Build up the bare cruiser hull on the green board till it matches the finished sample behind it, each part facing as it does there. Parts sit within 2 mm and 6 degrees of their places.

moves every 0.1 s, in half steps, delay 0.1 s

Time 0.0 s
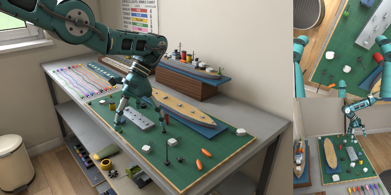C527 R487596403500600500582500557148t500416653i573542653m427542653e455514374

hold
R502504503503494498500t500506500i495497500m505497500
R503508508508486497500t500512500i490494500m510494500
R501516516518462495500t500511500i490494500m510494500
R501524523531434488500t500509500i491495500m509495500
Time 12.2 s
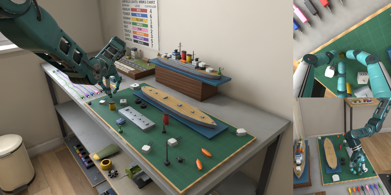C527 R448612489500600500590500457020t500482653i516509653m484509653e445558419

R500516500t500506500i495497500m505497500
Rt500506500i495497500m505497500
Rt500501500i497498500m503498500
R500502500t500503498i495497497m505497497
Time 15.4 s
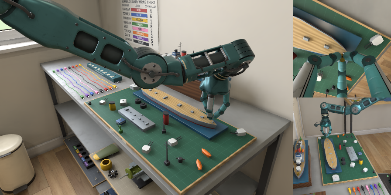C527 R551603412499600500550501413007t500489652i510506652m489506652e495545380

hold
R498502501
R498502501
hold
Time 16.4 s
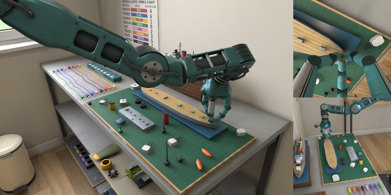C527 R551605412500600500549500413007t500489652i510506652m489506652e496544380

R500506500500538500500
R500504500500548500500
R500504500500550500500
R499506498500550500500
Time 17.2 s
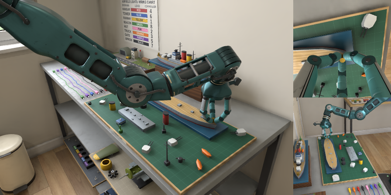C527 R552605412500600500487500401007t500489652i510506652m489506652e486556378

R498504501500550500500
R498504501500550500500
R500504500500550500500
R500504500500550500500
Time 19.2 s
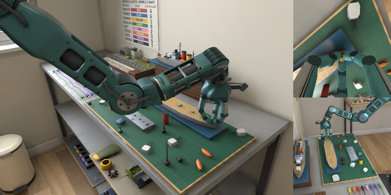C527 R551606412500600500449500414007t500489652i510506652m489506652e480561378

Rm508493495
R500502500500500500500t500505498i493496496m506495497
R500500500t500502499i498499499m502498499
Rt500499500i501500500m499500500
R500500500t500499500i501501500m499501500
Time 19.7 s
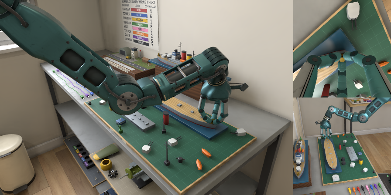C527 R551606412500600500449500414008t500488652i511506652m489507652e480561378

Rt500498500i501501500m499501500
Rt500498500i502501500m498501500
R500498500t500497500i503502500m497502500
R500496500t500497500m498501500
R500492500t500497500
R495478503i501501500
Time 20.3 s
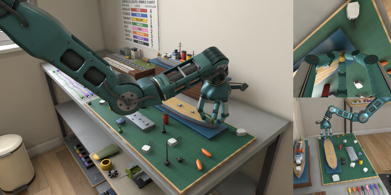C527 R551606412500600500449500414016t500484652i514508652m485508652e480561378

R486466507500498500500t500497500i503502500m497502500
R454470522500492500500t500496500i504502500m496502500
R420480536500486500500
R389490540501482502500
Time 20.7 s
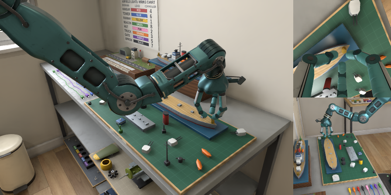C527 R547601414500600500451500413022t500480652i517510652m483510652e478563379

R371496538501478502500
R362500529501478502500
R360500519499478503500
R359498507499478503500
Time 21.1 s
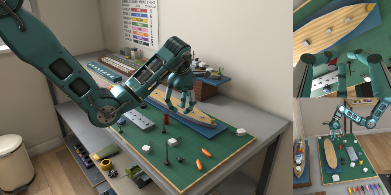C527 R521599422501600501465501406026t500479652i518511652m482511652e462572379

R358498496499478503500
R358500484499478503500
R362500476499478503500
R377506470499480503500
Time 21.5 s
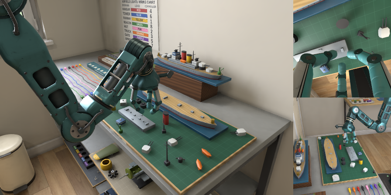C527 R490599422501600500481501402026t500479652i518511652m482511652e443579373

R398514468499484503500
R438526477498490501500
R472534490
R492524498
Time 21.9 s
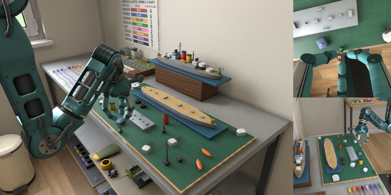C527 R469601416501600500492500400026t500479652i518511652m482511652e427581362

R499510498501500502500
hold
hold
R500508500500502500500
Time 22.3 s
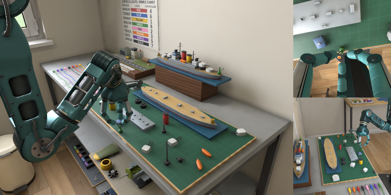C527 R468605415500600500492500400026t500479652i518511652m482511652e425581360

R501518502500504500500
R501534502
R500546500t500502500i498499500m502499500
R499540498t500504500i496498500m504498500
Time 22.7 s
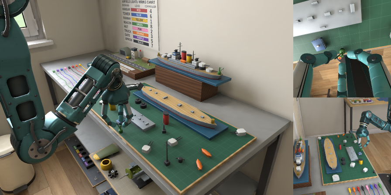C527 R468609416500600500491500400026t500479652i518511652m482511652e423581358

R499526498t500504500
R500514500t500504500i496498500m504498500
Rt500504500i496498500m504498500
Rt500504500i496498500m504498500
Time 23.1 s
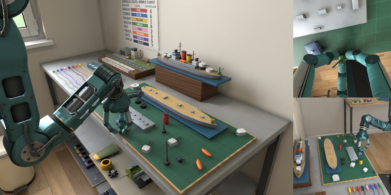C527 R468615415500600500491500400018t500483652i515509652m485509652e421581356

Rt500504500i496498500m504498500
Rt500501499i498499499m502499499
Rt500502499i497498498m503498498
hold
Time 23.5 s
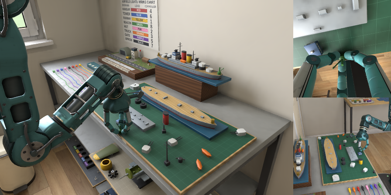C527 R468615415500600500491500400012t500486652i513507653m487507653e421581356

hold
R502484503
R504464512
R510440539500502500500
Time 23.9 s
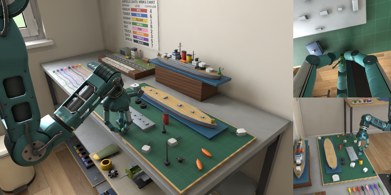C527 R468613416500600500491500400012t500486652i512507652m488507652e421581357

R520428571498504501500
R530446603498506501500
R533476625498506501500
R534494634500506500500
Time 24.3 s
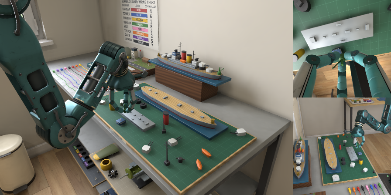C527 R473601433500600499487499401012t500486652i512507652m488507652e435581371

R535500636502506499500
R536500633502506499500
R537500635502506499500
R537502635502508499500
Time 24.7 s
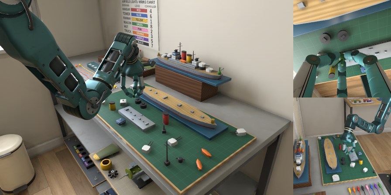C527 R481600462499600498483498401012t500486652i512507652m488507652e446574393

R538502632502508499500
R534502620503506498500
R529504602504504499500
R518512565
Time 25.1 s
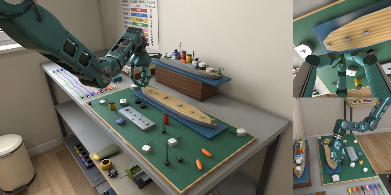C527 R488601489499600498478498402012t500486652i512507652m488507652e454559414

R512520531503502498500
R506520508
R501512502
hold
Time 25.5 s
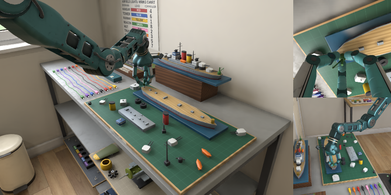C527 R490604496500600499477499403012t500486652i512507652m488507652e457551421

hold
hold
R499502498500502500500
R499504498503504501500
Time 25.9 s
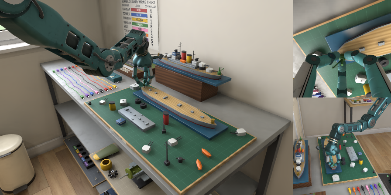C527 R490604496500600499477499403012t500486652i512507652m488507652e456552420

R497506499
R499508498500500500500
R500510500
R500510500
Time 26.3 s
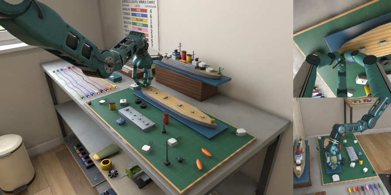C527 R490606496500600500476500403012t500486652i512507652m488507652e456553420

R500506500
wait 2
Rt500501499i499499499m501499499
R500500500t500501500i499500500m500500501
Rt500499500i501500500m499500500
Rt500498500i502501500m498501500
R500500500t500497500i502501500
R500498500t500497500i503502500m497502500
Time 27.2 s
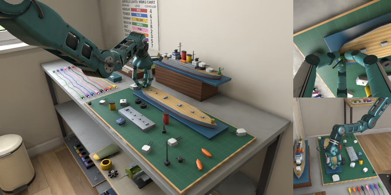C527 R490607496500600500476500403015t500484652i514508652m486508652e456553420

R500496500t500497500
R500492500
R500478500t500493500i506504500m494504500
R501462497t500490500i509505500m491505500
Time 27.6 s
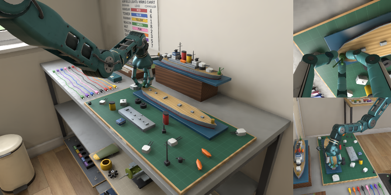C527 R490605496500600500476500403022t500481652i516510652m484509652e456553420

R498438489500496500500
R490426475500490500500
R476452441500476500500
R465496407498462501500
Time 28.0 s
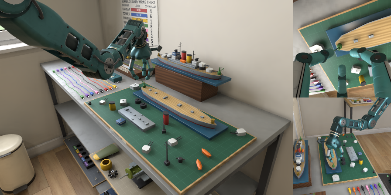C527 R488592492500600501481501402040t500471652i525514652m476514652e456553419

R465550403498460501500
R471582423498468501500
R484578455498482501500
R495552486
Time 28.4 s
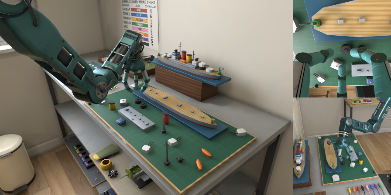C527 R481603474500600500506500400041t500471652i525514652m475514652e451567404

R499526498498498501500
R500508500
hold
hold
